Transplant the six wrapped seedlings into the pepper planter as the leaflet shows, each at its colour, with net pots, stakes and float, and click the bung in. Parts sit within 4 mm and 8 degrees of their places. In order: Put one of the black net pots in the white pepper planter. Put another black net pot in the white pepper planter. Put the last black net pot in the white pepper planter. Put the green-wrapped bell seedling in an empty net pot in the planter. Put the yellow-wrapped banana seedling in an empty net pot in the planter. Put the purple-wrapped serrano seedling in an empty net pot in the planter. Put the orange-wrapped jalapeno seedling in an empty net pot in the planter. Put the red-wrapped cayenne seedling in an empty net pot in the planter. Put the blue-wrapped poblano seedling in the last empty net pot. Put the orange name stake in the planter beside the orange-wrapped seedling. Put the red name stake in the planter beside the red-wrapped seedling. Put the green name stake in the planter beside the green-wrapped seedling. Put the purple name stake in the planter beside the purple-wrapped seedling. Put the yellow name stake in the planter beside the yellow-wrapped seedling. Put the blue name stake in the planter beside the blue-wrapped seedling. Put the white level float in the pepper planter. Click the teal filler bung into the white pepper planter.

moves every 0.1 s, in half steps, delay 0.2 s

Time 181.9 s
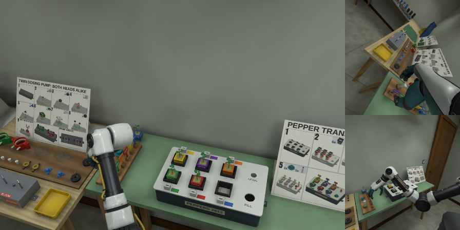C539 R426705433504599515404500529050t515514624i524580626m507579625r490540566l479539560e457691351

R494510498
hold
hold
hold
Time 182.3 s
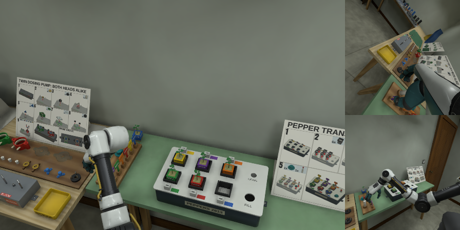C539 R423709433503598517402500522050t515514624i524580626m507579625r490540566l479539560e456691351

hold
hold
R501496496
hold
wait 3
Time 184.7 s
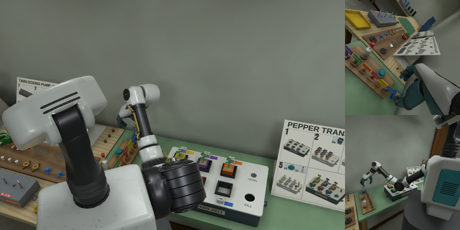C539 R447709498504598517403499523050t515514624i524580626m507580625r490540566l479539560e479692415

B519486500
R497496493 B511491500
hold
hold
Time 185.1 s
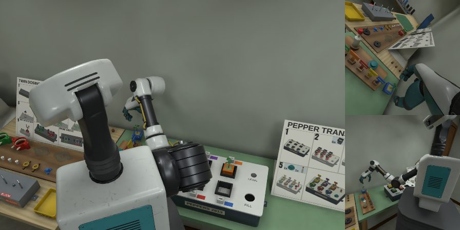C539 R451709508504599517403500523050t515514624i524580626m507579625r490540566l479539560e483692424

hold
hold
hold
hold
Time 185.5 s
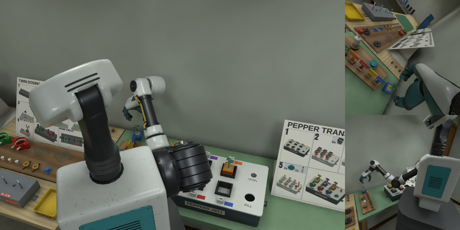C539 R451709507504598517403500523050t515514624i524580626m507579625r490540566l479539560e483692424

hold
hold
hold
hold
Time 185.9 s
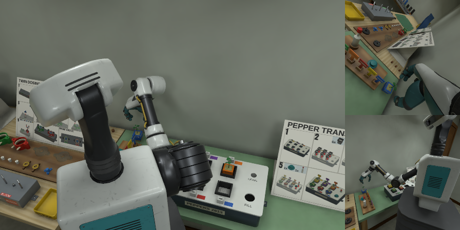C539 R451709508504598517403500523050t515514624i524580626m507579625r490540566l479539560e483692425

hold
R493512507
R486528517
R479546525
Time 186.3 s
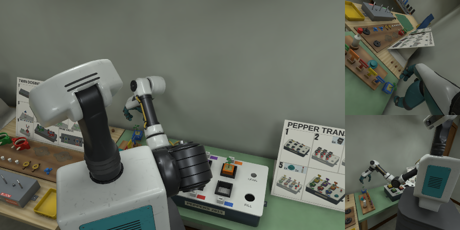C539 R451709507504598517403500523050t515514624i524580626m507579625r490540566l479539560e483692425

R477550528
R479546525
R483534518501498498500
R489518510
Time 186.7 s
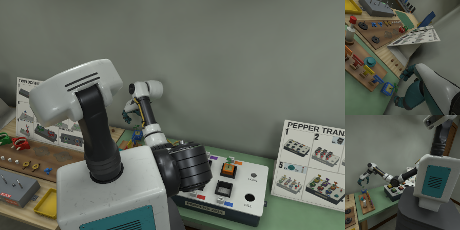C539 R447719513504599516403500523050t515514624i524580626m507579625r490540566l479539560e481689427

R493508503
hold
hold
R498498499
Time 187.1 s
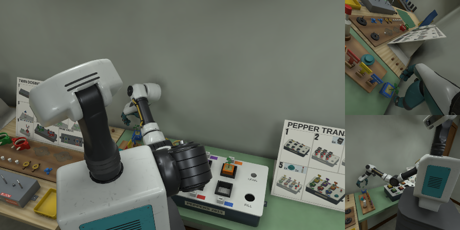C539 R446723515504598517403500523050t515514624i524580626m507579625r490540566l479539560e480688428

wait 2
R499496497
hold
R501502496
R502514497
R503534499
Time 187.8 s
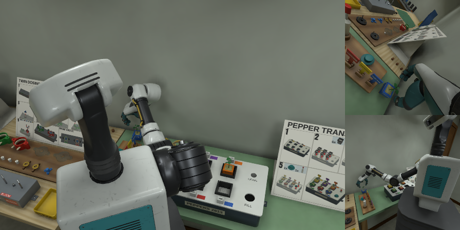C539 R445723515504598517403500523050t515514624i524580626m507579625r490540566l479539560e480688428

R503554499
R501558498
R499548497
R498532496502498501500
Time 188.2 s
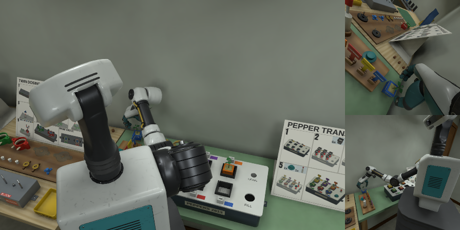C539 R446731515504599517403500523050t515514624i524580626m507579625r490540566l479539560e481689427

R498520496
R499514497
R498508499
hold
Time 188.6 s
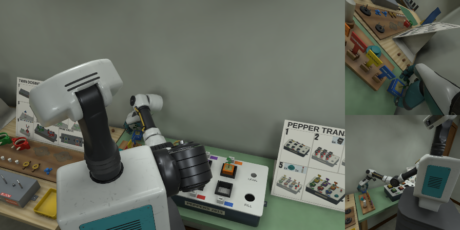C539 R446738515504598517402500522050t515514624i524580626m507579625r490540566l479539560e482689427

hold
R499496497
Rt500512500i500488500m500488500
hold
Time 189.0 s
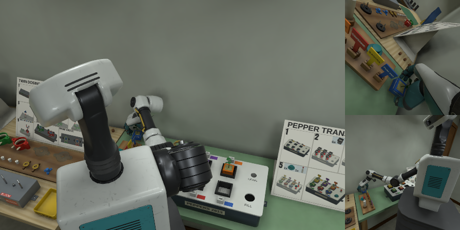C539 R446739515504598517402500522050t515514624i524580626m507579625r490540566l479539560e482689427

Rt500511500i500487500m500488500
Rt501500500i500498500m499500500
Rt501505499i499497499m499499499r500500499l500500499
Rt501511497i499496498m500497498r500500497l501500497
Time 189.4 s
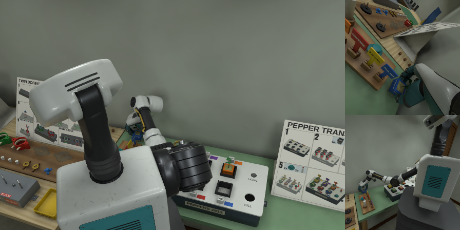C539 R446738515504598517402500522034t514521625i524570626m507570626r490540566l479539560e482689427

Rt501513497i499495498m500495498
Rr500500497l501500497
Rt501512498i499492499m500494499r500500497l501500497
Rr500500497
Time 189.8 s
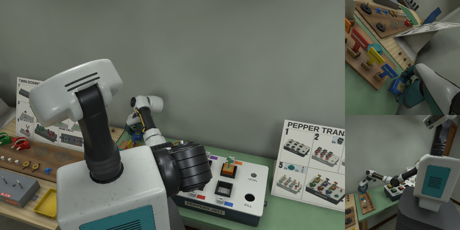C539 R446739515504598517402500522034t515522624i524571625m506571625r490540563l479539557e482689427

Rr500500497l500500498
Rr500500497l500500498
hold
R498494496i500494498r500501498l500501498
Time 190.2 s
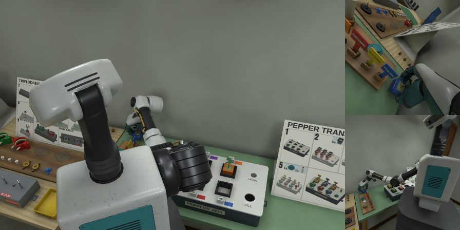C539 R446739515504598517402500522034t515521624i524570626m507570626r490540560l479539554e482689427

R499480497
R499464497
R502438497r500501499l500501499
R507418493
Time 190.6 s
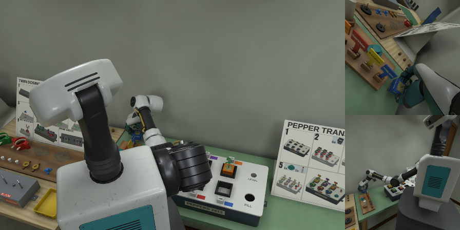C539 R446736515504598517402500522034t515521624i524570625m507570626r490541558l479540552e482689427

R518396488500498500500
R534386481500496500500r499501499l500501499
R551386474
R568396466498496499500
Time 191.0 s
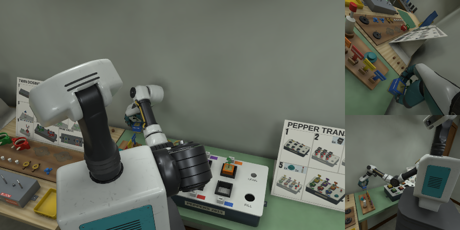C539 R449718513503598518402499521034t515521624i524570625m507570626r490542557l478541551e483689427

R581414457498494499500
R593426453498494499500
R603442448498494499500
R607454446497494501500
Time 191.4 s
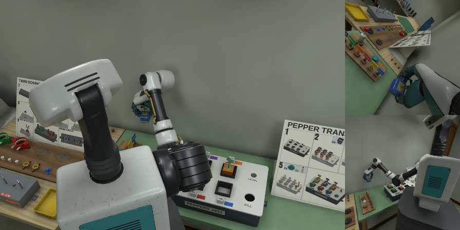C539 R462703508503598518402500518034t515521624i524570625m507570626r490542556l478542551e490690428

R611468444497494501500
R611476444497494501500
R603482448
R587488454498496499500
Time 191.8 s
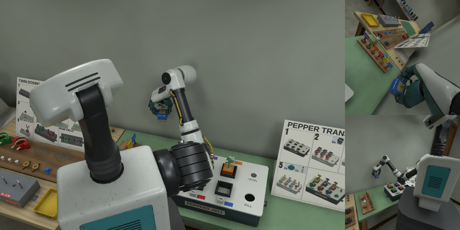C539 R485694497503598518401500514034t515521624i524570625m507570626r490542556l478542551e520692425

R564494465500496500500
R541496474
R520496487499498502500
R506496494
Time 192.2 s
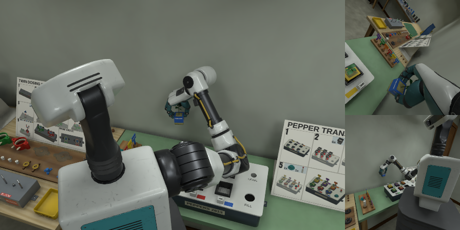C539 R499693490502598518401500512034t515521624i524570625m507570626r490542556l478542551e543687418

hold
hold
hold
hold
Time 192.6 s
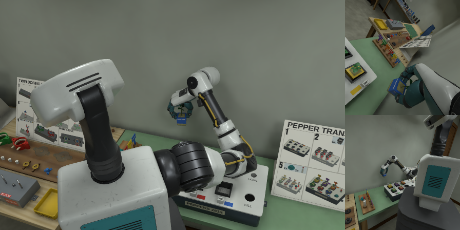C539 R500693489502598517401500511034t515521624i524570625m507570626r490542556l478542551e545686417

R501496498
hold
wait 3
B498505496
B493513489
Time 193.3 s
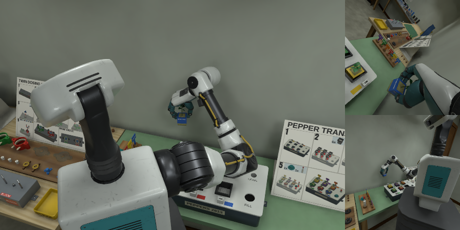C539 R501693489502598517401500511034t515521624i524570625m507570626r490542556l478542551e545686417

B488523480
B484532473
B481540467
B478547461
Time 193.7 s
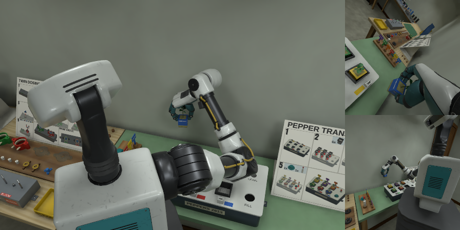C539 R501694483502598517401500515034t515521624i524570625m507570626r490542556l478542551e542686406

B477550458
R501500503 B475553455
B475553455
B476552457
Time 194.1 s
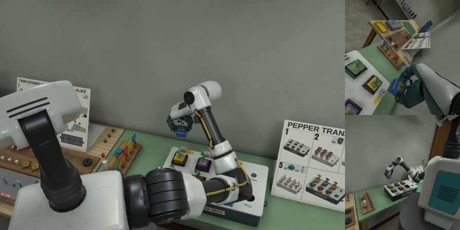C539 R499693463504598517403500526034t515521624i524570625m507570626r490542556l478542551e531686382

Ri499494499m499494497r500501499 B478548460
B480541465
B483534471
B487526478
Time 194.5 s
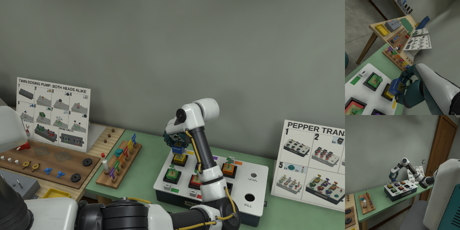C539 R495693445506598517407500536034t515521624i524570625m507570625r490542556l478542551e520686364

B492516486
hold
hold
hold
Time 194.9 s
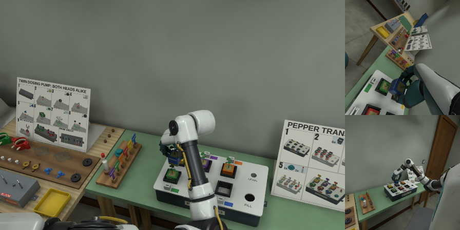C539 R492693433507598516410500543034t515521624i524570625m506570625r490543556l478542551e512686350

hold
hold
hold
hold
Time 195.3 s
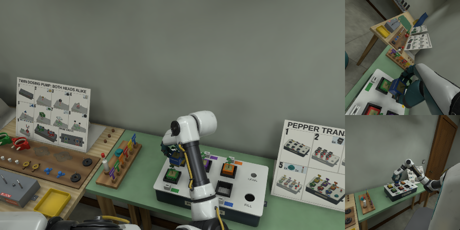C539 R494694434507599516410500543034t515521624i524570625m506570625r490543556l478542551e512686351

hold
hold
R520498492500498500500
R542496484
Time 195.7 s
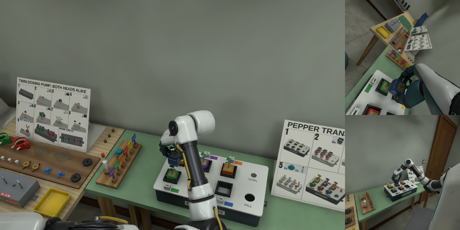C539 R493693434507598516409500542034t515521624i524570625m506570625r490543556l478542551e512686351

R570498474500496500500
R585500469500494500500
R600506465500494500500
R606510462500494500500
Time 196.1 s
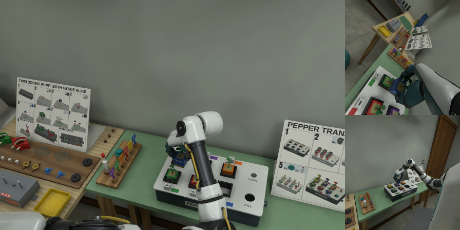C539 R500694432507598516409500541034t515521624i524570625m506570625r490543556l478542551e519681346

R609518462500494500500
R602526464500494500500
R587538469500494500500
R567546475500494500500t500512498m501495499
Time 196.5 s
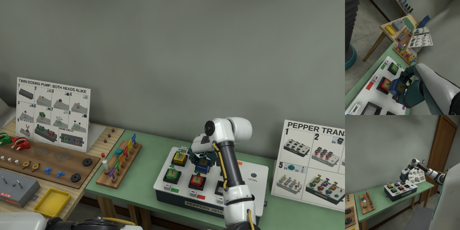C539 R523697424506598516407500537034t515521624i524570625m506570625r490543556l478542551e532664333

R542548484
R520542492
R505528496
R499516497
